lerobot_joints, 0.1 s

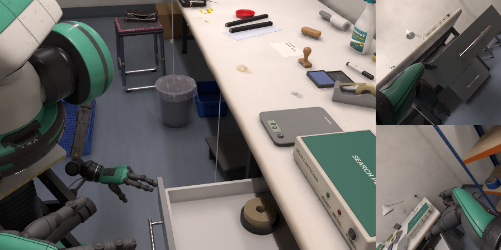R joints 18 65 4 140 -113 30 -86, 495 -115 531, 20 97 -15, 98 -20 2, 96, tips 15 -12 123, 21 106 124, 4 106 125, -13 107 122, -28 104 102. L joints -41 42 -38 95 -98 -85 143, 121 337 20, 54 34 -77, -73 -28 -63, 96, tips 12 14 122, 23 -117 119, 4 -126 121, -9 -38 59, -17 -27 73. Torso joints 130. Camera 809 -361 958, -47 68 -56, 82 57 1
{"right_j1.pos": 18.3, "right_j2.pos": 64.7, "right_j3.pos": 4.3, "right_j4.pos": 139.6, "right_j5.pos": -113.2, "right_j6.pos": 29.6, "right_j7.pos": -86.1, "right_grip.pos": 100, "right_thumb_x.pos": 14.9, "right_thumb_y.pos": -11.9, "right_thumb_z.pos": 123.1, "right_index_x.pos": 21.1, "right_index_y.pos": 105.6, "right_index_z.pos": 124.2, "right_middle_x.pos": 3.9, "right_middle_y.pos": 106.2, "right_middle_z.pos": 125.3, "right_ring_x.pos": -12.6, "right_ring_y.pos": 106.7, "right_ring_z.pos": 121.6, "right_little_x.pos": -28.1, "right_little_y.pos": 104.4, "right_little_z.pos": 102.2, "left_j1.pos": -40.9, "left_j2.pos": 42.2, "left_j3.pos": -38.0, "left_j4.pos": 94.5, "left_j5.pos": -98.3, "left_j6.pos": -84.8, "left_j7.pos": 143.3, "left_grip.pos": 100, "left_thumb_x.pos": 11.6, "left_thumb_y.pos": 14.0, "left_thumb_z.pos": 122.1, "left_index_x.pos": 22.7, "left_index_y.pos": -117.1, "left_index_z.pos": 119.1, "left_middle_x.pos": 4.2, "left_middle_y.pos": -125.5, "left_middle_z.pos": 121.1, "left_ring_x.pos": -9.4, "left_ring_y.pos": -37.6, "left_ring_z.pos": 58.9, "left_little_x.pos": -17.0, "left_little_y.pos": -27.0, "left_little_z.pos": 73.0, "t1.pos": 130.5}

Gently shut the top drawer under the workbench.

{"right_j1.pos": 18.6, "right_j2.pos": 64.7, "right_j3.pos": 4.0, "right_j4.pos": 139.5, "right_j5.pos": -113.4, "right_j6.pos": 29.7, "right_j7.pos": -86.0, "right_grip.pos": 100, "right_thumb_x.pos": 14.9, "right_thumb_y.pos": -11.9, "right_thumb_z.pos": 123.1, "right_index_x.pos": 21.1, "right_index_y.pos": 105.6, "right_index_z.pos": 124.3, "right_middle_x.pos": 3.9, "right_middle_y.pos": 106.2, "right_middle_z.pos": 125.3, "right_ring_x.pos": -12.6, "right_ring_y.pos": 106.7, "right_ring_z.pos": 121.6, "right_little_x.pos": -28.1, "right_little_y.pos": 104.4, "right_little_z.pos": 102.2, "left_j1.pos": -40.2, "left_j2.pos": 45.7, "left_j3.pos": -35.4, "left_j4.pos": 96.0, "left_j5.pos": -94.8, "left_j6.pos": -81.7, "left_j7.pos": 143.8, "left_grip.pos": 100, "left_thumb_x.pos": 11.6, "left_thumb_y.pos": 13.8, "left_thumb_z.pos": 122.3, "left_index_x.pos": 22.7, "left_index_y.pos": -117.3, "left_index_z.pos": 119.4, "left_middle_x.pos": 4.2, "left_middle_y.pos": -128.5, "left_middle_z.pos": 120.1, "left_ring_x.pos": -9.5, "left_ring_y.pos": -37.7, "left_ring_z.pos": 59.1, "left_little_x.pos": -15.8, "left_little_y.pos": -27.0, "left_little_z.pos": 72.4, "t1.pos": 130.4}
